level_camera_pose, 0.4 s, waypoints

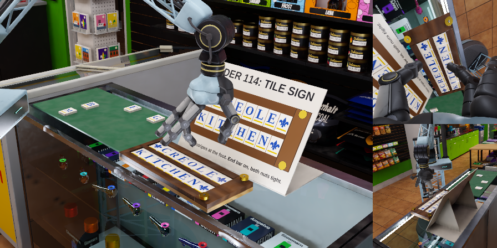R 60 533 1174, -5 100 -1, -95 -5 -30, 59, tips 0 -42 176, 30 124 157, 0 40 178, -30 123 159. Camera 678, 0 39 92, 100 -1 0
R515633543495600499405495470059t500500500i500500500m500500500r500500500

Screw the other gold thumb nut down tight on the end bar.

done
